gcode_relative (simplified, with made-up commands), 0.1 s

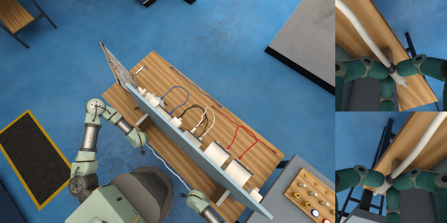R 365 -278 151, 6 -26 -96, 100 2 6, 10, tips 0 -18 132, 9 6 131, -7 7 129. L 372 265 151, 7 24 -97, -100 4 -6, 9, tips 0 16 132, 9 -6 131, -4 -9 129. Base. Camera 393 -55 1301, 20 26 -94, 69 -72 -5

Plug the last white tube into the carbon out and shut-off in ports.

T1 G91 G1 X-0.9 Y-0.2 Z2.8 A0.0 B0.4 C0.3 S0.0
T2 G91 G1 X-0.4 Y-0.3 Z2.3 A0.0 B0.0 C0.0 S0.0
